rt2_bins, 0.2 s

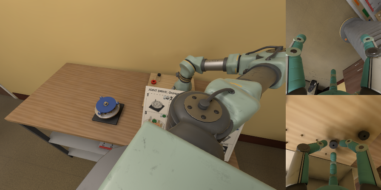R 133 -601 55, 0 0 -100, -98 -20 0, 37, tips 0 -26 146, 23 13 146, -22 13 146. L 346 291 384, 0 0 -100, 0 -100 0, 142, tips 0 82 147, 71 -41 147, -71 -41 147. Base. Head -58 48. Camera 64 -68 628, 35 -57 -74, -85 -53 0

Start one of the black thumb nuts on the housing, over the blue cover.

0 128 128 121 128 128 128 189 128 128 128 128 128 128 128 128 128 128 128 128 128 128 128 0 128 128 128 128 128 128 128 128 128 128 128 128 128 128
